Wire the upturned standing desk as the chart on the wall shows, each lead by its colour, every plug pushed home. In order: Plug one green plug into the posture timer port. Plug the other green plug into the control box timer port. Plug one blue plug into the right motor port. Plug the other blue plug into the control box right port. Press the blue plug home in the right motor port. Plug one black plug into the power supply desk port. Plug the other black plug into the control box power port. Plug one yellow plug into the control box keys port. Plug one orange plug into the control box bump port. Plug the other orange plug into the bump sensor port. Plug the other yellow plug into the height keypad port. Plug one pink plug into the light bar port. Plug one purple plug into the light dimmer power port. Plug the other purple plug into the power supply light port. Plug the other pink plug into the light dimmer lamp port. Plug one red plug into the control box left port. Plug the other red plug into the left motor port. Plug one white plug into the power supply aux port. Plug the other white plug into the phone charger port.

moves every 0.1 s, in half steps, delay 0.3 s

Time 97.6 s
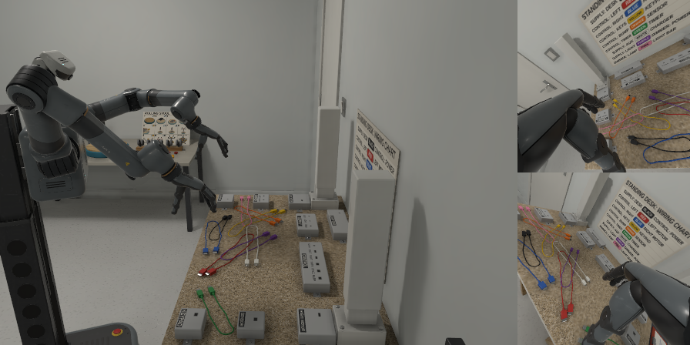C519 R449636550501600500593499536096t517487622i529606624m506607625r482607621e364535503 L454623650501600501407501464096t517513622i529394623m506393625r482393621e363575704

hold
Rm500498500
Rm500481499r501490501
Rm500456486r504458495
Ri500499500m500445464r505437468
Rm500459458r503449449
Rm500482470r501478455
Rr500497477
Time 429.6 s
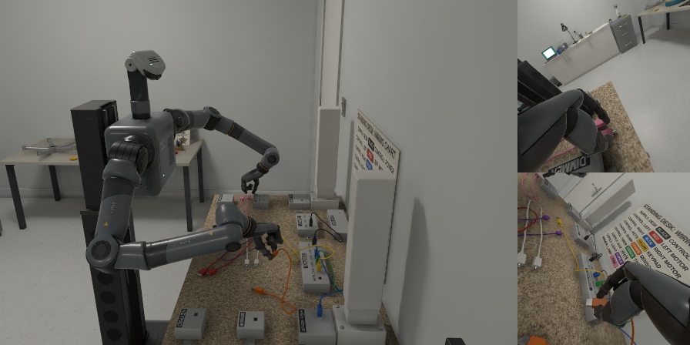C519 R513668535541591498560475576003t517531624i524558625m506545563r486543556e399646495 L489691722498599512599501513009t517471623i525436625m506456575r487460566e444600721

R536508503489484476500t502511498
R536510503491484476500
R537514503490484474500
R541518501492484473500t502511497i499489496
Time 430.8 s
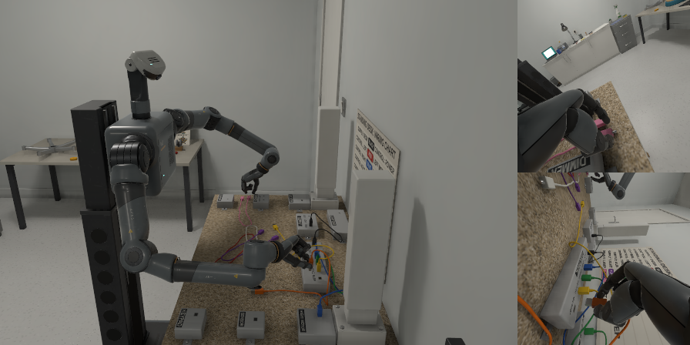C519 R542678535582557505514472595003t517532624i524558625m506545563r486543556e416657512 L489691722498599512599501513009t517471623i525436625m506456575r487460566e444600721

hold
hold
hold
hold
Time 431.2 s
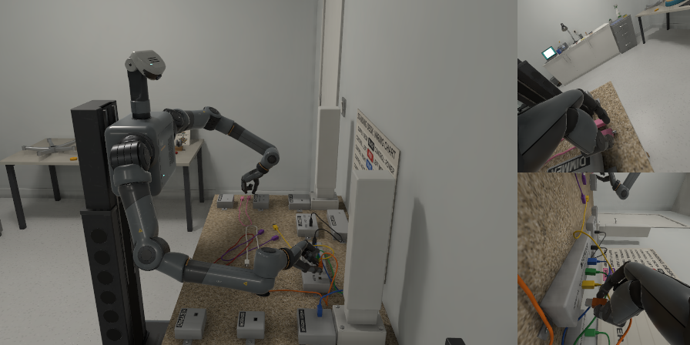C519 R549681535584554507511472595003t517532624i524558625m506545563r486543556e423657516 L489691722498599512599501513009t517471623i525436625m506456575r487460566e444600721

hold
hold
R501500497
hold
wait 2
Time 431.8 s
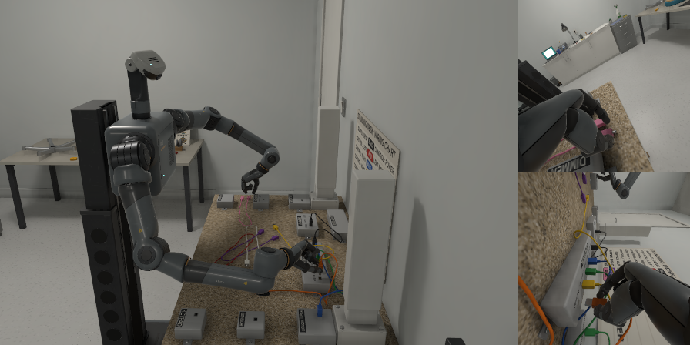C519 R549681535584554506511472595003t517532624i524558625m506545563r486543556e423657515 L489691722498599512599501513009t517471623i525436625m506456575r487460566e444600721

hold
hold
hold
hold
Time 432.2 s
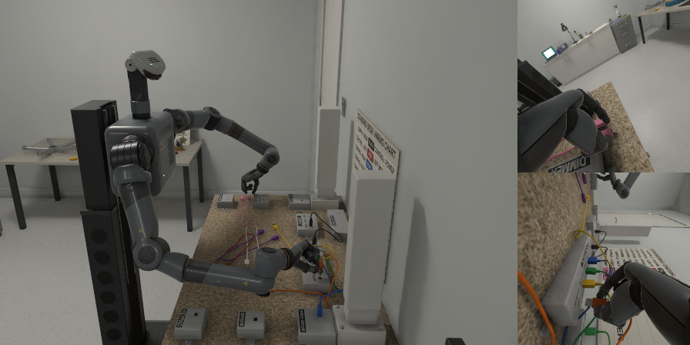C519 R549682535584554506511472595003t517532624i524558625m506545563r486543556e423657515 L489691722498599512599501513009t517471623i525436625m506456575r487460566e444600721

hold
hold
hold
R498504501497500499500
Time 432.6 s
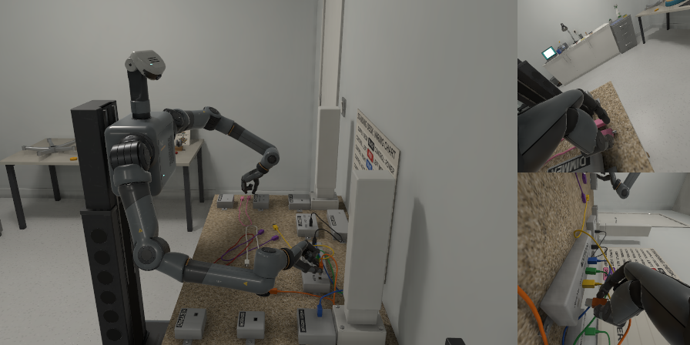C519 R549682535584554506511472595003t517532624i524558625m506545563r486543556e423657515 L489691722498599512599501513009t517471623i525436625m506456575r487460566e444600721

R498506501
R498510501497500497500
R500510500
R500510500499500496500
